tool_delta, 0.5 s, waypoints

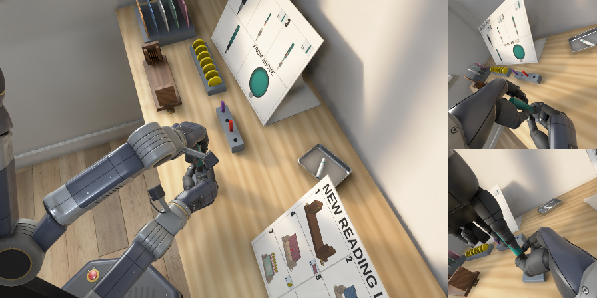R -114 817 472, -14 34 93, 99 0 14, 0, tips 16 36 124, 16 58 125, 6 45 62, -10 43 56, -22 42 51. L -112 763 466, -1 100 0, -35 0 -94, 9, tips 15 -35 123, 23 -58 125, 6 -59 124, -10 -40 62, -21 -39 56. Base. Camera 1666, -5 84 54, 100 6 0

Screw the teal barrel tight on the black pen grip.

R498500496500500500499t502527487i506469483m500500500r500500499l500500499 L499500501500501579491t501483494i499508497m500505498r500499495l500499496 B500500500
